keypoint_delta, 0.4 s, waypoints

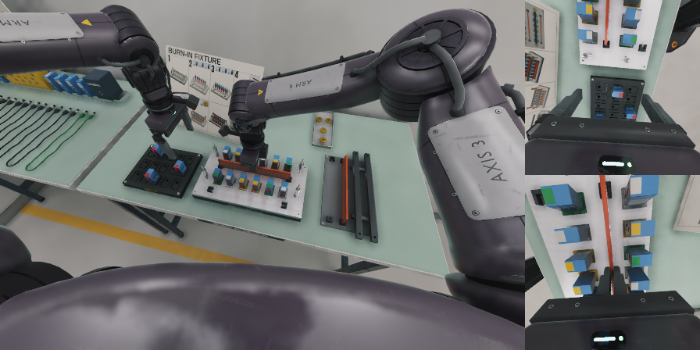R -28 527 372, 0 100 1, 23 -1 97, 5. L -250 425 399, 1 100 -1, -23 0 -97, 110. Base. Camera 603, 0 84 54, 100 0 0

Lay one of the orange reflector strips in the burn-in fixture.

R501505500501500503499500494 L500500500502500499500500500
